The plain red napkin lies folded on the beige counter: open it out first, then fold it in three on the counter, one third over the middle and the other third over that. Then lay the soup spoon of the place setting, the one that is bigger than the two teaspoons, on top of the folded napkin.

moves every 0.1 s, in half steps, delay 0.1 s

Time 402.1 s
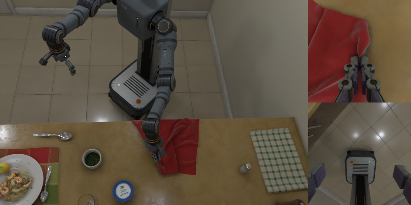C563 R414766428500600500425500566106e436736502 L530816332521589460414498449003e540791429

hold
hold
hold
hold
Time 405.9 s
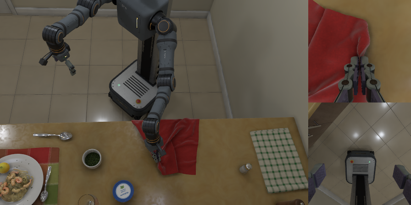C563 R414766428500600500425500566106e436736502 L530816332521589461414498449002e540791429

hold
hold
hold
L501488504
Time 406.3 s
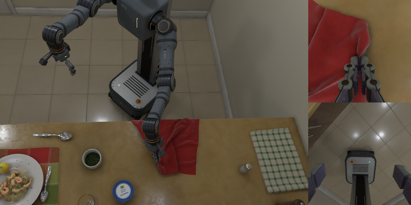C563 R414766428500600500425500566106e436736502 L530816332521589461414498449002e540791429

L500478502
L502462502
L506446499
L508430498
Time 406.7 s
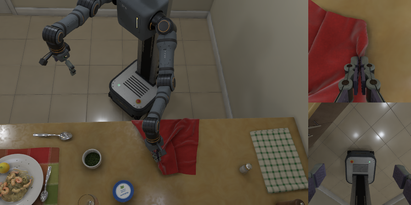C563 R414766428500600500425500566106e436736502 L530813332521589461414498449002e540790429

L510420498
L509412496498500500500
L507410497496500501500
L509410496494502503500
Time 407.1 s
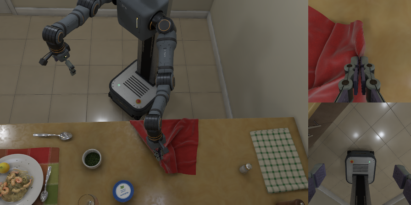C563 R414766428500600500425500566106e436736502 L531801331521589460414498450002e538784427

L511410496493502503500
L516410497491502506500
L518410497491502506500
L518416499491502506500
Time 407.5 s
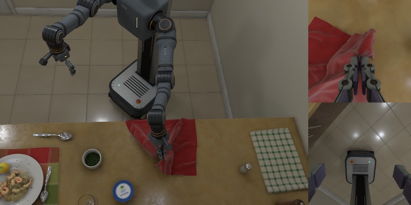C563 R414766428500600500425500566106e436736502 L533788330519588457413494450002e537778425

L516426499
L512440500494500503500
L508454500
L505468503496500501500
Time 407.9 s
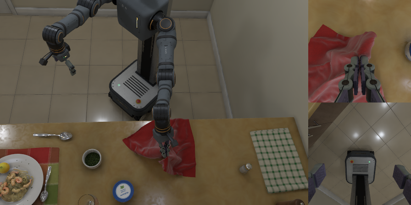C563 R414766428500600500425500566106e436736502 L536778329516587454413490451002e537772424

L503482504
hold
hold
hold
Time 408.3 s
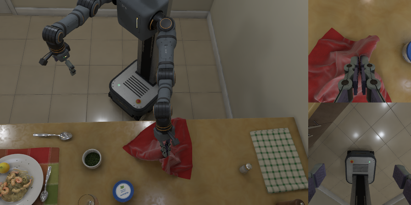C563 R414766428500600500425500566106e436736502 L536775329516587453413490451002e537770424

hold
hold
hold
hold
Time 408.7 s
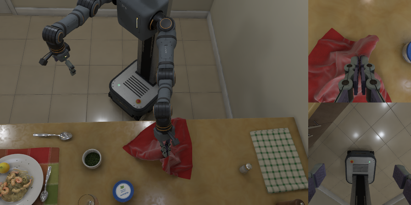C563 R414766428500600500425500566106e436736502 L536775329516587453413490451002e537770424

hold
hold
hold
hold
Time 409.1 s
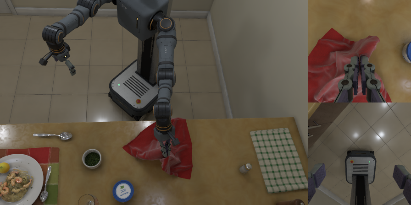C563 R414766428500600500425500566106e436736502 L536775329516587453413490451002e537770424

hold
hold
hold
hold
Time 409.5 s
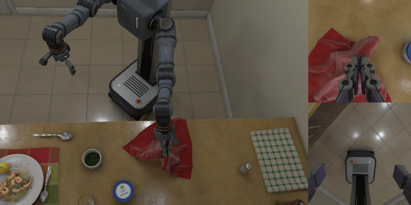C563 R414766428500600500425500566106e436736502 L536775329516587453413490451002e537770424

hold
hold
hold
hold
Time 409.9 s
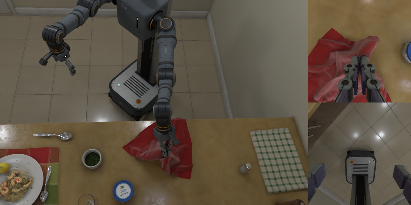C563 R414766428500600500425500566106e436736502 L536775329516587453413490451002e537770424

hold
hold
hold
hold
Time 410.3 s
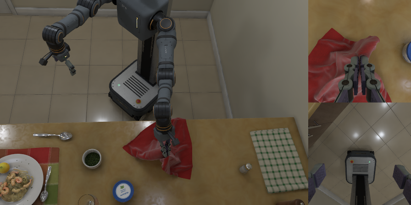C563 R414766428500600500425500566106e436736502 L536775329516587453413490451002e537770424

hold
hold
hold
hold
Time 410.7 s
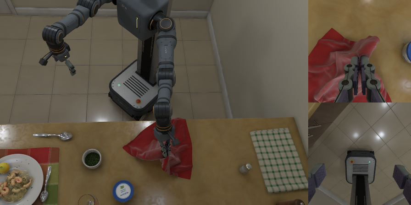C563 R414766428500600500425500566106e436736502 L536775329516587453413490451002e537770424

hold
hold
hold
hold
